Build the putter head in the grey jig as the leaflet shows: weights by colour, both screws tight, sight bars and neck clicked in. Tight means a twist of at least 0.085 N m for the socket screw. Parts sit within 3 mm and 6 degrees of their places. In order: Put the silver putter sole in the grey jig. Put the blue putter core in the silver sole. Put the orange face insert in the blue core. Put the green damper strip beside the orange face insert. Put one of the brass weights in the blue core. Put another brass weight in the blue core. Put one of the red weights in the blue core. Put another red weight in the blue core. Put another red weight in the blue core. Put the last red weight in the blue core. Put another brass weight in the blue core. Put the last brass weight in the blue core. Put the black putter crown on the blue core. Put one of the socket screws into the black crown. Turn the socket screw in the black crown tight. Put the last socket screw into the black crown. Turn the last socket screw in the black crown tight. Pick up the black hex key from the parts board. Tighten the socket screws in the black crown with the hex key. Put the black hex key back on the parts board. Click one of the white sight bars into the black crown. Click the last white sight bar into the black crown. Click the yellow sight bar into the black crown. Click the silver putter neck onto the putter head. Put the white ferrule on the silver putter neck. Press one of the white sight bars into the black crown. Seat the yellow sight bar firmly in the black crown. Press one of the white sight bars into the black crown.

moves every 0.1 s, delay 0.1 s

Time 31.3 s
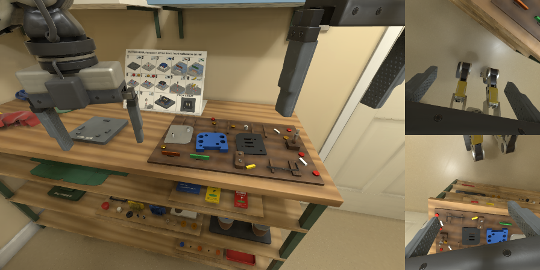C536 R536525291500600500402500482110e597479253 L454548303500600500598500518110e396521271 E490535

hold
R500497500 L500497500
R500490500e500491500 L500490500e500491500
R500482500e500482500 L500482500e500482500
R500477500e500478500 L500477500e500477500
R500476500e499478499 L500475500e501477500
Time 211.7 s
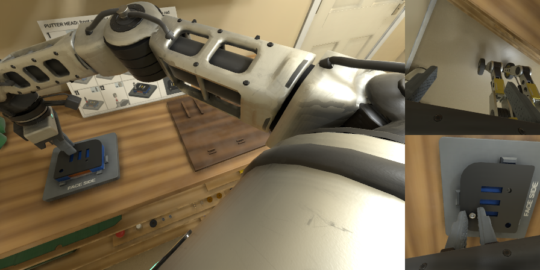C552 R406598310500600500564500423017e476528310 L390556215500600500577500564110e395526148 E456551

R500500500500444500500
R500501500500442500500
R500501500500442500500
R500500500500442500500
R500500500500442500500
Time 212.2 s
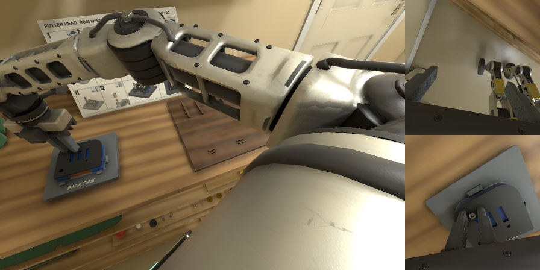C552 R406598310500600500599500517017e476530310 L390556215500600500577500564110e395526148 E456551

R500500500500442500500
R500500500500442500500
R500500500500442500500
R500500500500442501500
R500500500500442501500
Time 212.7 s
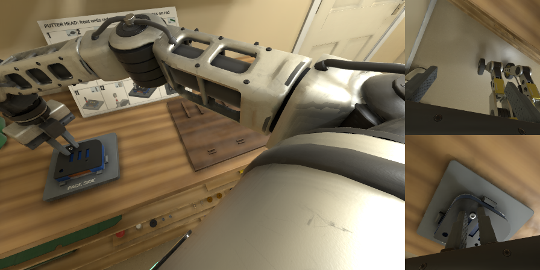C552 R405598310500600500531500595017e476531310 L390556215500600500577500564110e395526148 E456551

R500500500500442500500
R500500500500442500500
R500500500500442500500
R500500500500442500500
R500500500500442500500
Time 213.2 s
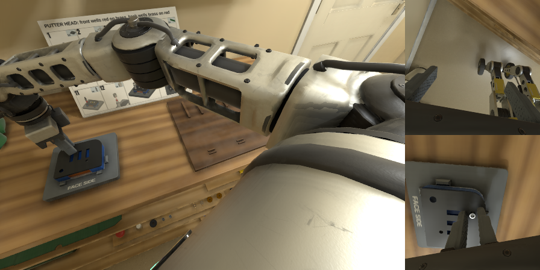C552 R405598310500600500430500571017e477532311 L390556215500600500577500564110e395526148 E456551

R500500500500442500500
R500500500500442500500
R500500500500442500500
R500500500500442500500
R500500500500442500500
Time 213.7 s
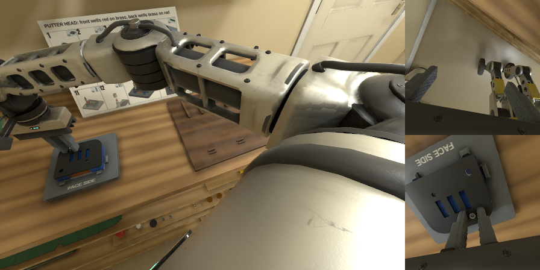C552 R405598310500600500405500470017e477533311 L390556215500600500577500564110e395526148 E456551

R500500500500443500500
R500500500500447500500
R500500500500466500500
hold
R500500500500498500500
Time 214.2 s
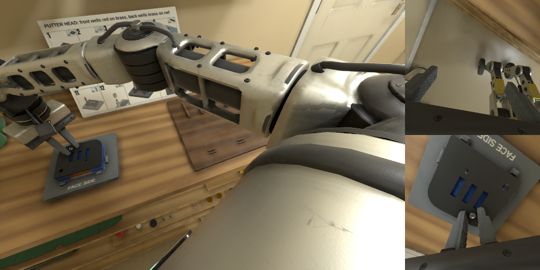C552 R405598310500600500459500409017e477533311 L390556215500600500577500564110e395526148 E456551

hold
hold
R500500500500500500483
hold
hold
hold
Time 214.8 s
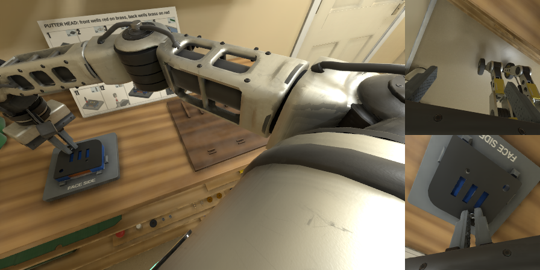C552 R405598310500600500459500409008e477533311 L390556215500600500577500564110e395526148 E456551

R500500500500514500500
R500500500500537500500
R500500500500552500500
R500500500500557500500e500495500
R500500500500558500500
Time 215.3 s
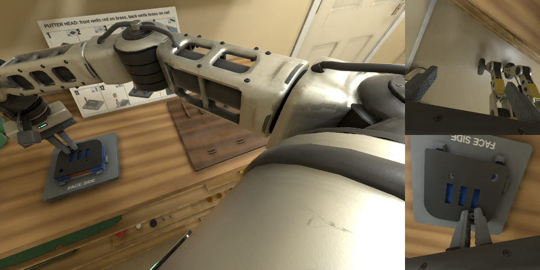C552 R405598310500600500416500446008e477532311 L390556215500600500577500564110e394526148 E456551

R500500500500558500500
R500500500500558500500
R500500500500558500500
R500500500500558500500
R500500500500558500500
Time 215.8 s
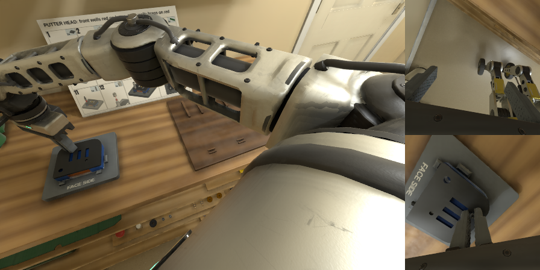C552 R405598310500600500408500540008e477531311 L390555215500600500577500564110e394525148 E456551

R499500500500558500500
R499500500500558500500
R499500500500558500500
R499500500500558500500
R499500500500558500500
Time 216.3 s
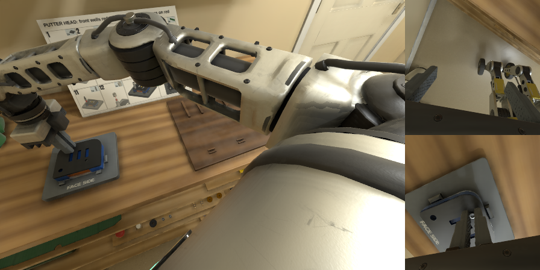C552 R405598310500600500504500600008e476530310 L390555215500600500577500564110e394525148 E456551

R499500500500558500500
R499500500500557501500
R499500500500557501500
R500500500500558500500
R500500500500558500500
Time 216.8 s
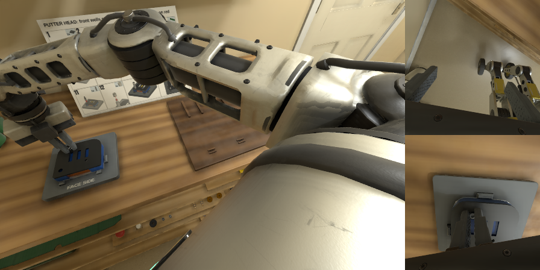C552 R405598310500600500590500543008e476529310 L390555215500600500577500564110e394525148 E456551

R500500500500558500500
R500500500500558500500e499495498
R500500500500558500500
R500500500500558500500
R500500500500545500500
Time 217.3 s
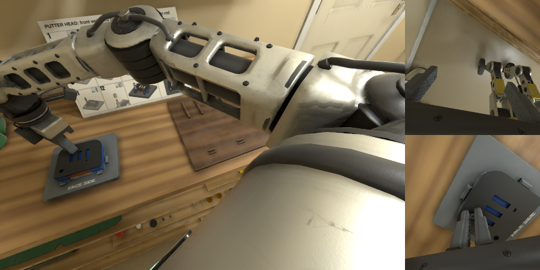C552 R405599310500600500580500440008e476529310 L390556215500600500577500564110e395526148 E456551

R500500500500522500500
R500500500500506500514
R500500500500500500509
hold
hold
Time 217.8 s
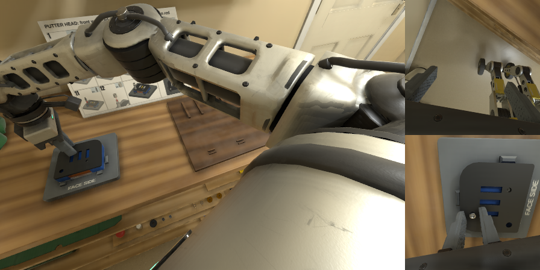C552 R405599310500600500558500419017e476528309 L390556215500600500577500564110e395526148 E456551

R500500500500487500500
R500500500500464500500
R500500500500448500500
R500500500500443500500
R501500500500442500500
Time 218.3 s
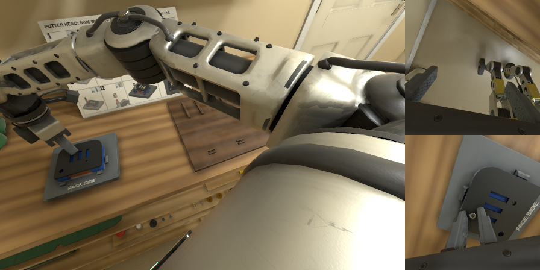C552 R405599310500600500588500453017e476529310 L390556215500600500577500564110e395526148 E456551

R500500500500442500500
R500500500500442500500
R500500500500442500500
R500500500500442500500
R500500500500442500500
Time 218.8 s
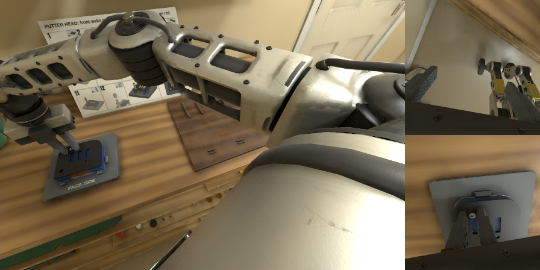C552 R405599310500600500576500566017e477531310 L390556215500600500577500564110e395526148 E456551

R500500500500442500500
R500500500500442500500
R500501500500442500500
R500500500500442500500
R500500500500442500500
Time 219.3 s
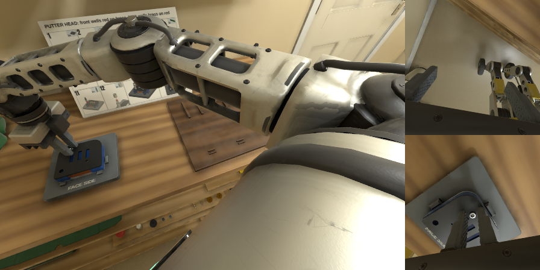C552 R405599310500600500477500597017e477532310 L390556215500600500577500564110e395526148 E456551

R500500500500442500500
R500500500500443500500
R500500500500443500500
R500500500500442500500
R500500500500442500500
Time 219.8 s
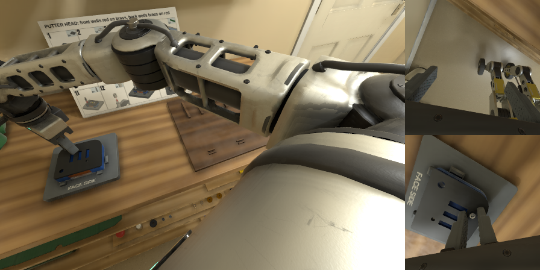C552 R405599310500600500403500525017e477533310 L390556215500600500577500564110e395526148 E456551

R500500500500442500500
R500501500500442500500
R500500500500442500500
R500500500500442499500
R500500500500455500500
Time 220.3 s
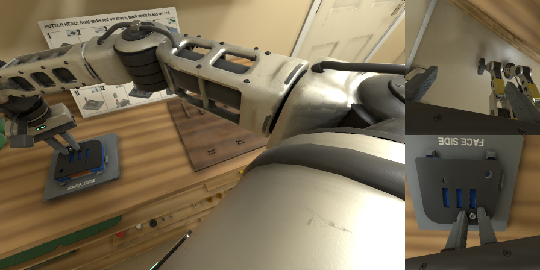C552 R405599310500600500433500425017e477533310 L390556215500600500577500564110e395526148 E456551

R500500500500478500500
hold
hold
R499500499
hold
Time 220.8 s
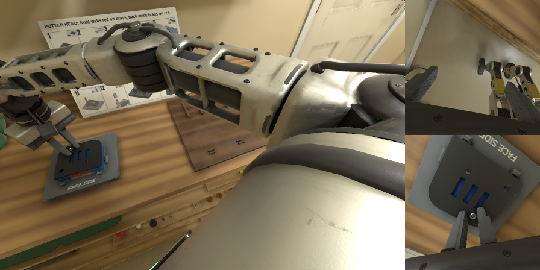C552 R405599310500600500459500409017e477534311 L390556215500600500577500564110e395526148 E456551

hold
R500500500500500500483
hold
hold
hold
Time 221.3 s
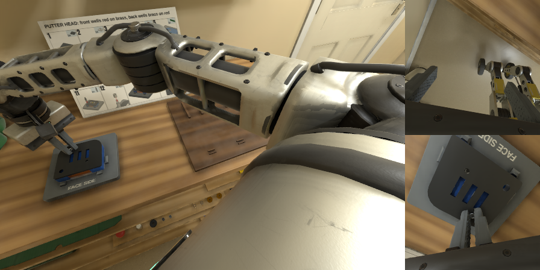C552 R405599310500600500459500409008e477534310 L390556215500600500577500564110e395526148 E456551

R499500500500504500500
R499500500500524500500
R500500500500545500500
R500500500500555500500
R500500500500557500500
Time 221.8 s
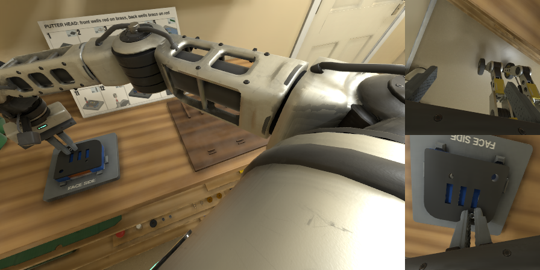C552 R405599310501600500417501445008e476534310 L390556215500600500577500564110e395526148 E456551

R500500500500557500500
R500500500500557500500
R500500500500557500500e499496500
R500500500500557500500
R500500500500557500500
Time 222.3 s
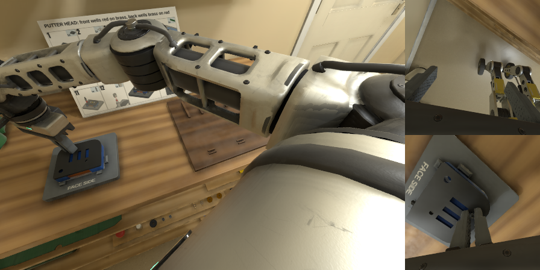C552 R405598310500600499412501547008e476532310 L390556215500600500577500564110e394525148 E456551

R500500500500557500500
R500500500500557500500
R500500500500558500500
R500500500500558500500
R500500500500557500500
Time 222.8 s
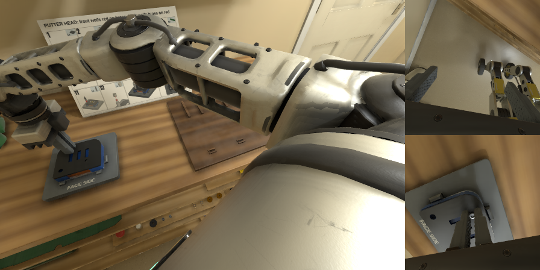C552 R405598310500600499489501599008e476531310 L390556215500600500577500564110e394525148 E456551

R500500500500557500500
R500500500500557500500
R500500500500557500500
R500500500500557500500
R500500500500558500500
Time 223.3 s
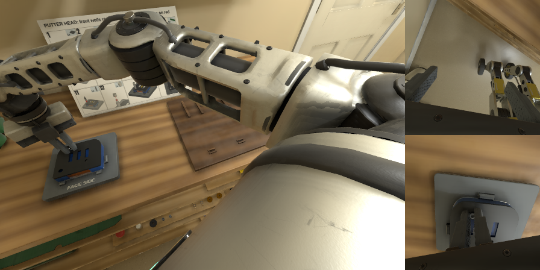C552 R405598310499600500588501548008e477530310 L390556215500600500577500564110e394525148 E456551

R500500500500558499500
R500500500500558500500e498495497 Le500500500
R500500500500554500500
R500500500500534500500
R500500500500512500515
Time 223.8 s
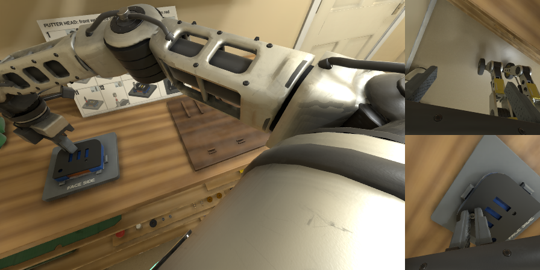C552 R405598310500600501591500458009e476528310 L390555215500600500577500564110e394525148 E456551

R500500500500502500508
hold
hold
hold
hold
R500494500
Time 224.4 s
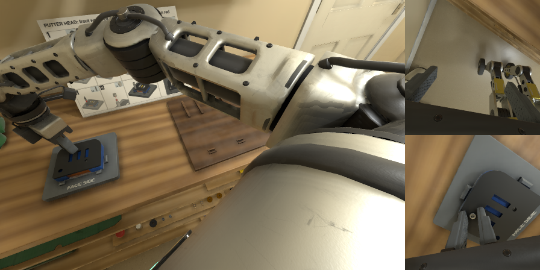C552 R405598310500600501590500457017e476528310 L390555215500600500577500564110e394525148 E456551

R502489500500498500500
R511489502500493500500
R523492505500488500500
R535496506500485500500
R543499507500483500500
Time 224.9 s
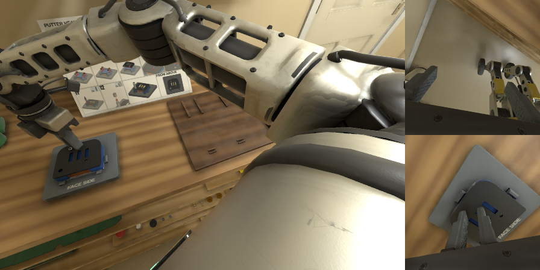C552 R415594311500600501596501471017e485522319 L390556215500600500577500564110e395525148 E456551

R545500507499481500500
R546501507499481499504
R546501507500481499500
R546501507500481500497
R546501508500482500500
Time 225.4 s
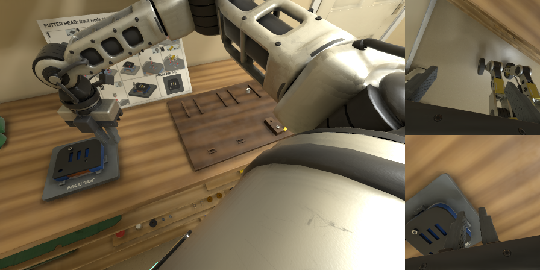C552 R440594315499600500600501507018e507518333 L390556215500600500577500564110e395525148 E456551

R546501508500482499500
R546500507500481499500e542496511
R546500507500481499500e543494508
R546501507500482499500
R546500508499482499500
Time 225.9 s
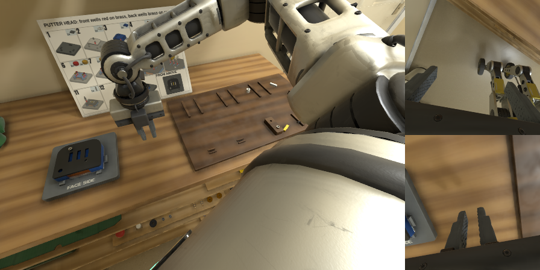C552 R465594319499600500591500541018e530516339 L390555215500600500577500564110e394525148 E456551

R546499508500481499500
R547500507500481500500
R546500507500482500500
R545500507500482499504
R545500507500481499500
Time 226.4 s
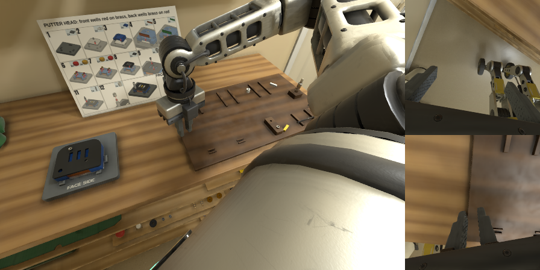C552 R490594324499600500572500570020e559520337 L390555215500600500577500564110e394525148 E456551

R545500507500481499500
R546500507500482499500
R546501507500482500500
R546501507500481500500
R546500506500481499500
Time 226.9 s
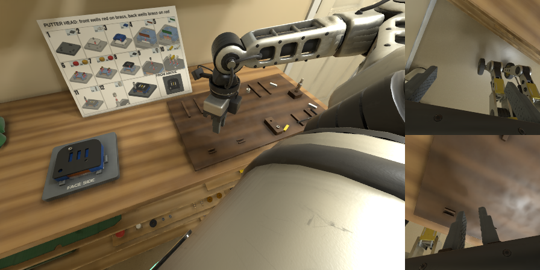C552 R512594327499600500546501589022e582528325 L390555215500600500577500564110e394525148 E456551

R546500507500481499503e536526457
R546501508500481499500
R545501508500481500495
R546501507500481499500
R546501507500481499500e517513458
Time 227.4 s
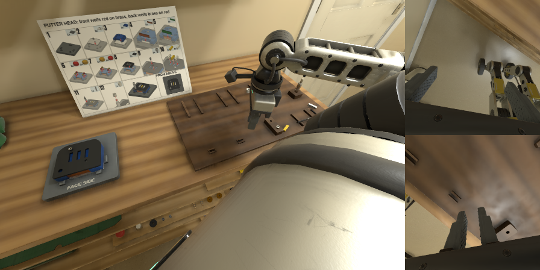C552 R537594331499600500512501599019e601541301 L390555215500600500577500564110e394525148 E456551

R545501508500481499500e513510462
R539502507500483500500e508506470
R531504505500486499500e505503479
R518507503500490499500
R507507502500494500500
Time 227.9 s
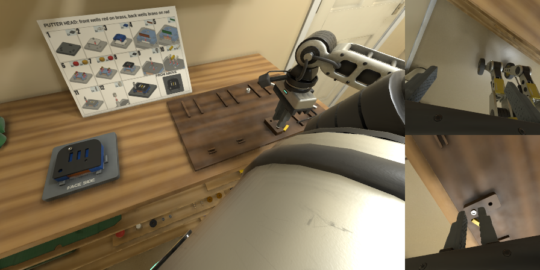C552 R558596334500600499481501598019e608546282 L390555215500600500577500564110e394525148 E456551

R502505501
hold
hold
hold
R500504499
R500509499
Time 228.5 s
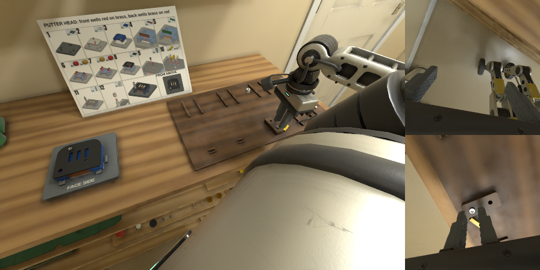C552 R559598335500600499479500598019e608545282 L390555215500600500577500564110e394525148 E456551

R500511500
R500509500
R500505500
R500502500
hold
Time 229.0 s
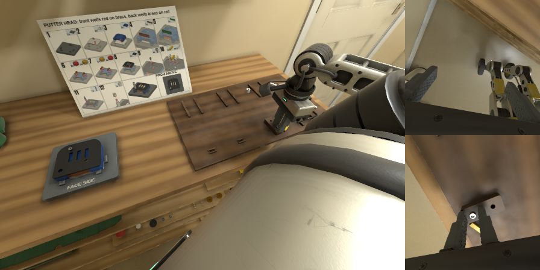C552 R559602334500600499479501598019e608545281 L390555215500600500577500564110e394525148 E456551

hold
R500500500500500500481
hold
hold
hold
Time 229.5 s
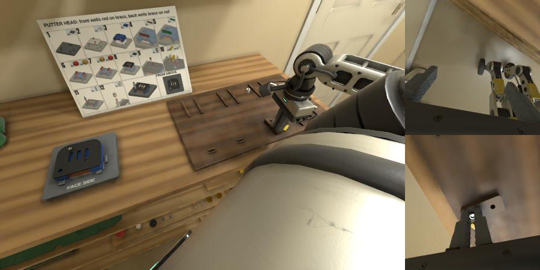C552 R559602334500600499479501598009e608545281 L390555215500600500577500564110e394525148 E456551

R500499500
R500496500
R500494500
R500493500
R500493500e499503500
R500495500
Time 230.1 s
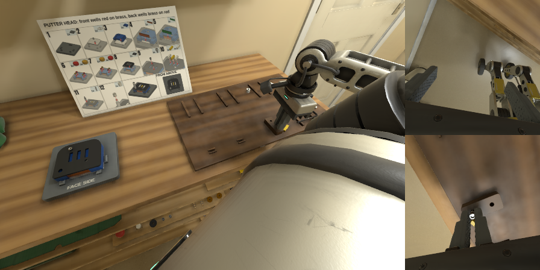C552 R559599334500600499479501598009e608545281 L390555215500600500577500564110e394525148 E456551

hold
hold
hold
R500495500500497500500
R498490500500494500500
R490486497500488500500
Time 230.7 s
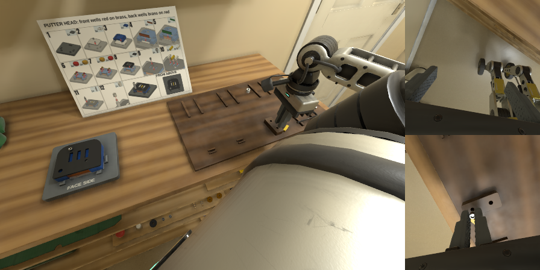C552 R559597334500600499476500597009e608546281 L390556215500600500577500564110e394525148 E456551

R481485495500483500500
R467490492500478500500e494496524
R455495490500475500500e491492535
R450498489500473500500e486488543
R450500488500473500500e480484547
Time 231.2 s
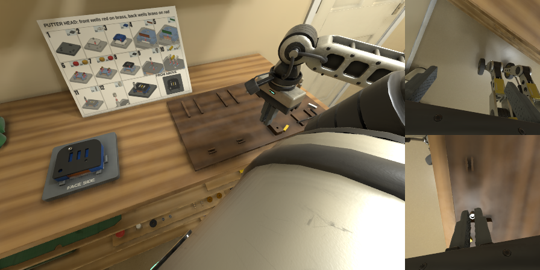C552 R542592330500600500441500581009e605542292 L390555215500600500577500564110e394525148 E456551

R449500488500474501500e474481549
R449499488500474501500e465478551
R449499488500474501500
R449499488499474501500
R449499489499474500500
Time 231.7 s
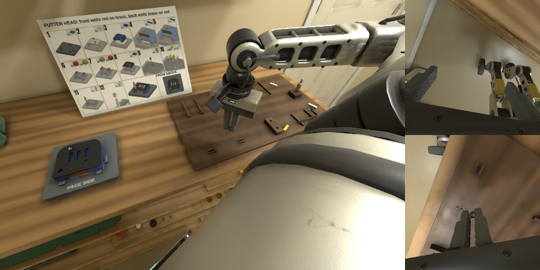C552 R515592324501600500410500543009e589531319 L390555215500600500577500564110e394525148 E456551

R450499490500474501500e443476535
R450499489500474501500e442479528
R449499489500474501500e439482521
R449500488500473501500
R450499488500473501500
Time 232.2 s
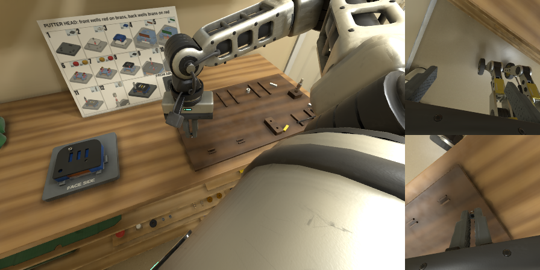C552 R487591317501600500400501494009e557519337 L390555215500600500577500564110e395525148 E456551

R450499488500473501500
R450499489500473500500
R450499489500473500500
R451499489500472501500
R451499489500472501500
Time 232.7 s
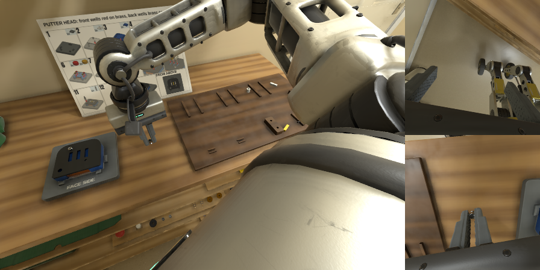C552 R460590311501600500416501445009e526517339 L390555215500600500577500564110e394525148 E456551

R451499489500473500500e455500487
R451499489500473501500
R452499488500473501500
R452499489500473501500
R454500490500474500500
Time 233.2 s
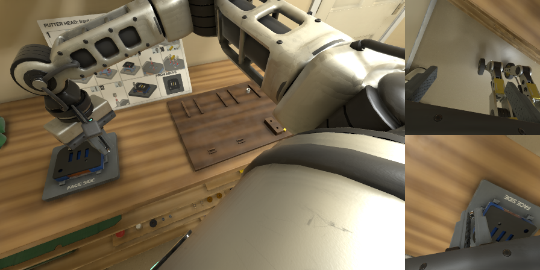C552 R431590303501600500460500409009e496520328 L390555215500600500577500564110e394525148 E456551

R465503493500478500500
R477507496500484501500
R489510499501491501500
R497510500
R500507501
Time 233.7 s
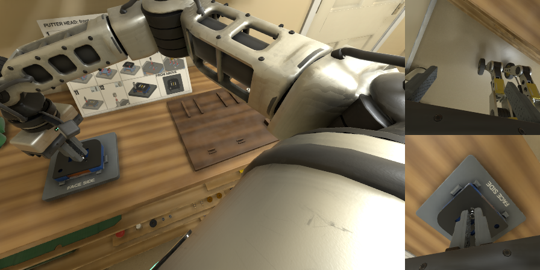C552 R419594301501600500484500401009e487525321 L390555215500600500577500564110e394525148 E456551

hold
hold
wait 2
R500502500
R499504500
R499505500
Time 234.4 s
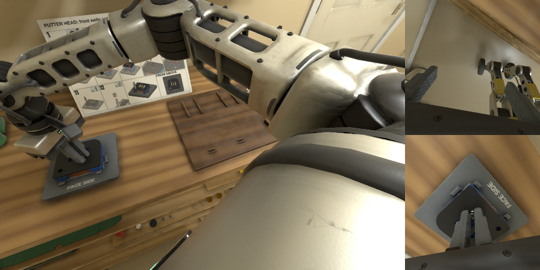C552 R419596301500600500484501401009e487525321 L390555215500600500577500564110e394525148 E456551

R500505500
hold
hold
hold
R500502500
R500503500500504500500
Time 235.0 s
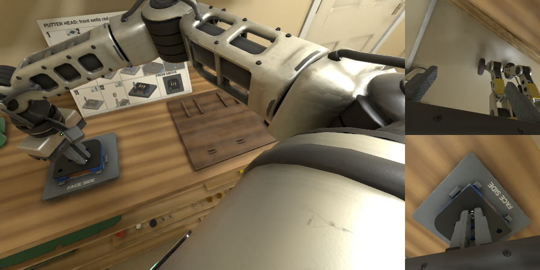C552 R419597301500600501484501401009e487526321 L390555215500600500577500564110e394525148 E456551

R500503500500524500500
R500501499500546500500
R500501499500556500500e500495499
R500501499500557500500
R500501499500558500500
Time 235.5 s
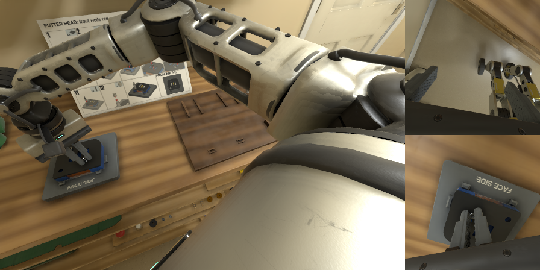C552 R419598301500600500425501434009e486525321 L390555215500600500577500564110e394525148 E456551

R499501499500558500500
R499501499500558500500
R499501499500558501500
R499501499500558501500e498493498
R499501499500558500500
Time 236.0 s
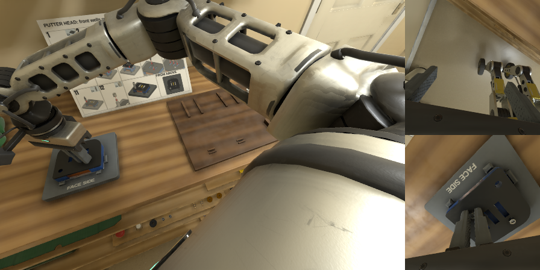C552 R419598301500600500403500525009e486524320 L390555215500600500577500564110e394525148 E456551

R499501499500558500500
R499501499500558501500
R499501500500558501500
R499501500500558501500
R499501500500558500500
